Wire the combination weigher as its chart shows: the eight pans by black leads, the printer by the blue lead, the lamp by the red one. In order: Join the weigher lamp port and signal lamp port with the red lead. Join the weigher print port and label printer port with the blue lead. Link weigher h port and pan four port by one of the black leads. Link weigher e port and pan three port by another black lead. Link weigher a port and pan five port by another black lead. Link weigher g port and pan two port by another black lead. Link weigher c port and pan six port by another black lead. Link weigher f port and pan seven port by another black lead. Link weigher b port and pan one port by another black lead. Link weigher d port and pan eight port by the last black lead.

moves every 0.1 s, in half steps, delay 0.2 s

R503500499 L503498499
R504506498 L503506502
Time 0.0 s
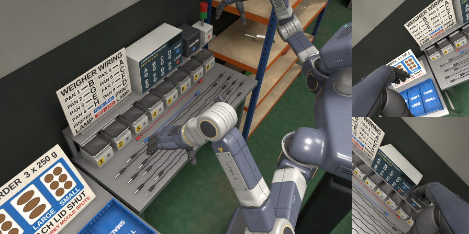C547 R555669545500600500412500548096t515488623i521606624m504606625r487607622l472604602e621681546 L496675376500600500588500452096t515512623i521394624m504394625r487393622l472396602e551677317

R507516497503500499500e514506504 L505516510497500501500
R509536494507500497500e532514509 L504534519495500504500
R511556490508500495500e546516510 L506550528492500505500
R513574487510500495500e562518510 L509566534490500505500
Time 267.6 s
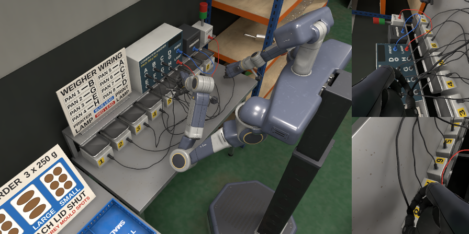C547 R577794610486564575414529459003t517534606i518558608m507545563r490542556l478542551e662699574 L499731504434573518474499404003t518465606i518441607m507455562r490457555l478458551e505751425

R494500529501476494500 L555500577503522499500i502507496e497480554
R495502527503476492500 L555498577500522500500t501491495i502509495
R493502526501476491500 L551498577500520500500t501489495i502510495
R492504528501476491500i501493496r500501500 L542500576503520499500t501488494i501512494
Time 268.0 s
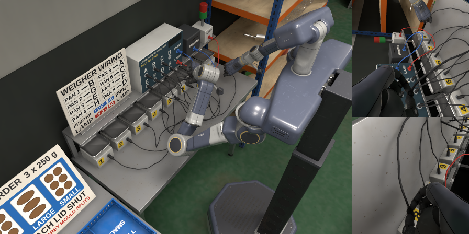C547 R575795617475565572425534444003t517534606i518558608m507545563r490542556l478542551e656695576 L511731522438573527459499409002t518465606i519441607m507455562r490457555l478458551e503746438

R494508529501478491500 L523504573503520499500t501486493i502513493
R492514528500478493500 L500508571501520498500t502485491i503514491
R489518526501478494500e475532510 L473512570501520498500
R487520525501480494500e478544510 L451514571503518499500
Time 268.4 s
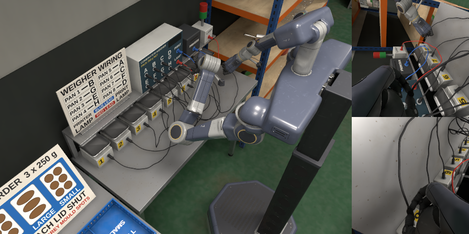C547 R573797623467567567438539432003t517534606i518558608m507545563r490543556l478542551e649694578 L519732540443573536446499416002t517465606i518441608m507455562r490457555l478458551e504742450

R484518525500486496500e479544508 L441516564503514499500
R480514525501490498500e475540506 L441516553503512499500e500494504
R480508521501496498500e476530504 L448512541502508501500e497486508
R481504512e478526505 L459510528502504501500
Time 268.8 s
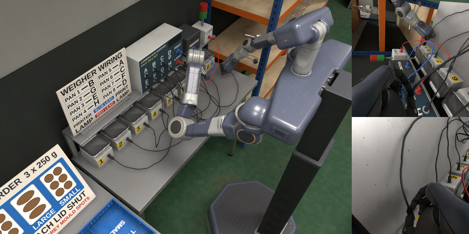C547 R570801630461568562450541424003t517534606i518558608m507545563r490543556l478542551e645702580 L509736556448574543436500423002t518465606i521441608m507455562r490457555l478458551e504740454

R486500508e483520504 L473504516
R490498505e490514501 L486502508
Lt502490495i500511494
Lt501494497i499507496
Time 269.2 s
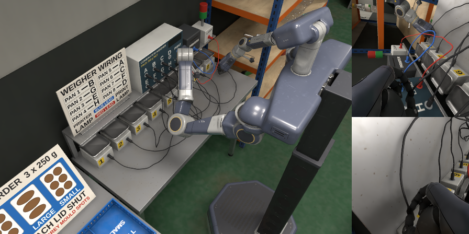C547 R566803633461568562451542424003t517534606i518558608m507545563r490543556l478542551e641707581 L501738563449574545434500425002t517465606i521441608m507455562r490457555l478458551e503738456

R501498498
hold
R499498497500498500500
hold
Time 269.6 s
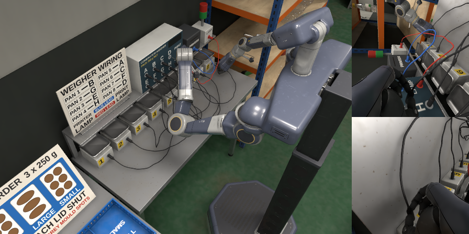C547 R565803633461568562450542424003t517534606i518558608m507545563r490543556l478542551e641708581 L501738563449573545434500425003t518465606i518441608m507455562r490457555l478458551e503737456

R499498497500502500500 L498498499498500499500
R497496501501504498500 L494496501496500495500
R493496503499504497500 L493496503496500495500
R490496505498504499500 L491498504496500495500
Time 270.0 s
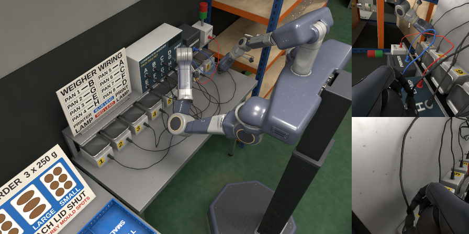C547 R565803633461568562450541424003t517534606i518558608m507545563r490543556l478542551e640708581 L500738563450574544434500425003t518466606i518441607m507455562r490457555l478458551e503737456

R491498504500504500500e487508501 L491498504498500496500
R492498502e493512500 L493496503
R492496502e493514500 L495496504
R491496504 L492498505
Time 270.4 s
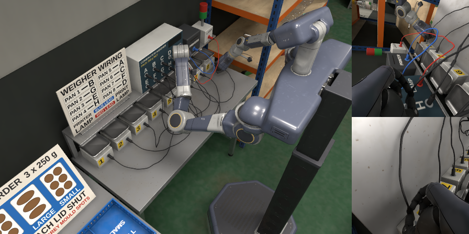C547 R563803635464569563449542425003t517534606i518558608m507545563r490543556l478542551e638708581 L498738565452577542434500425003t518466606i518441607m507455562r490457555l478458551e503735458

R491498504 L492498505
R493500503 L493500503
hold
L499498497
